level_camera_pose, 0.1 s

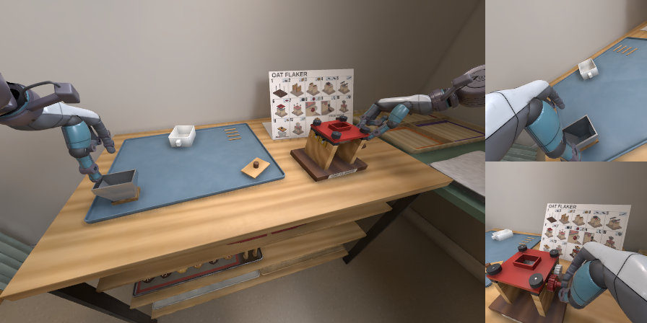R 439 278 515, -52 85 -13, -30 -4 95, 7, tips 21 39 153, 24 78 154, 9 56 79. L -353 250 323, 0 100 0, 30 0 -95, 64, tips 22 -1 153, 21 -115 155, 8 -54 93. Camera 400, 0 62 78, 100 0 0
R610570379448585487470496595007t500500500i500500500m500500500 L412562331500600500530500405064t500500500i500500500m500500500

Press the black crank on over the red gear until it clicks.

R610570378448585487470496595000t503513496i502487496
